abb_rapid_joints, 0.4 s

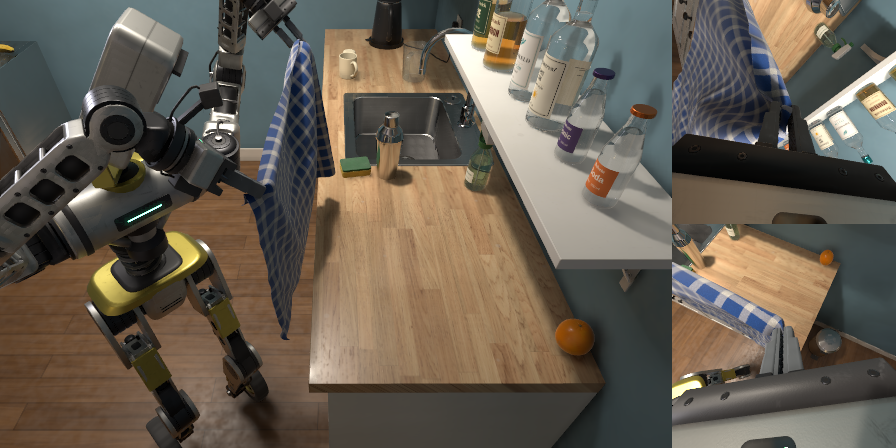R joints 127 17 -74 77 -61 76 -11, 412 76 1375, 25 66 -71, 97 -16 18, 2. L joints 79 140 -6 100 120 -115 -38, 59 484 1377, 62 32 -71, 21 81 55, 12. Torso joints 436. Camera 859 -202 1775, -52 52 -68, 71 71 0
T_ROB_R: MoveAbsJ [126.5,16.9,-73.6,76.9,-60.8,76.0,-10.7], vmax, fine, tool0;
T_ROB_R: g_MoveTo 2.2;
T_ROB_L: MoveAbsJ [78.7,140.1,-5.8,100.2,120.0,-115.1,-38.0], vmax, fine, tool0;
T_ROB_L: g_MoveTo 12.3;
Set_torso [436.2];

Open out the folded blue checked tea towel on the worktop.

T_ROB_R: MoveAbsJ [126.5,17.0,-73.6,77.1,-60.8,76.0,-10.7], vmax, fine, tool0;
T_ROB_R: g_MoveTo 0.0;
T_ROB_L: MoveAbsJ [79.4,143.8,-6.8,102.1,123.4,-113.7,-7.3], vmax, fine, tool0;
T_ROB_L: g_MoveTo 6.3;
